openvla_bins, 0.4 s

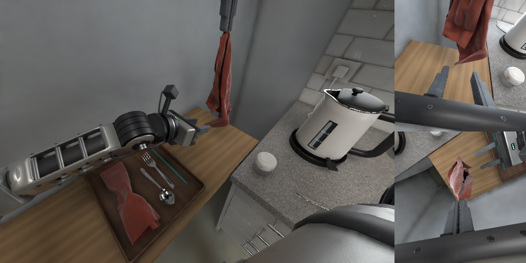R 68 -248 339, -1 68 73, -87 35 -35, 2. L 7 -20 448, 61 -8 79, 71 50 -49, 41. Base. Head -22 45. Camera 442, 0 -71 -71

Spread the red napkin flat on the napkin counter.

128 128 129 128 110 110 0 129 130 124 128 128 128 94 128 128 128 128 128
